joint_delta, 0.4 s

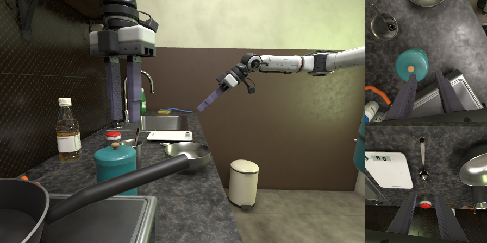R joints 85 39 -87 97 -111 47 -152, 618 -61 179, 54 46 -70, -61 79 5, 38. L joints -44 134 37 90 121 -75 136, 490 339 211, 0 0 -100, -94 -34 0, 38. Torso joints 380. Camera 125 527 281, 70 -68 -20, -70 -72 2

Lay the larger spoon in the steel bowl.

R386485474400464299372500 L499501500499501499499500
